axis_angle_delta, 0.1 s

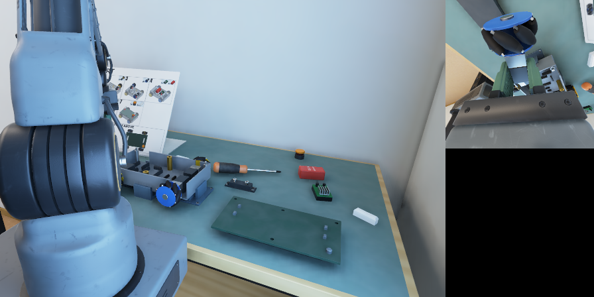R 440 258 129, 0 0 -100, 88 -47 0, 26. Base. Camera -190 -256 362, 91 23 -35, 26 -97 3

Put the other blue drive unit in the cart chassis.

position: 0.1 -2.0 0.0; rotation: 0.00 0.00 -1.00 12.5; gripper: 0.0
base: 0.0 0.0 0.0
